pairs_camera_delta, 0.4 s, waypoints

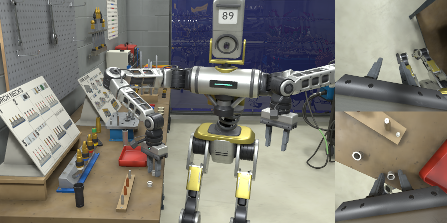R -54 238 1298, -1 96 29, -65 -23 72, 37. L 376 117 1136, -1 96 29, -72 -21 66, 47. Base. Camera 618, 1 -96 -29

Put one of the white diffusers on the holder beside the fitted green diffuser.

R: position x=+0 y=+0 z=+0 rotation rx=-0.3 ry=+0.3 rz=+0.0 grip=-28 | L: position x=+0 y=+0 z=+0 rotation rx=-0.3 ry=-0.1 rz=+0.3 | base forward=+0 left=+0 turn_left=+0.0
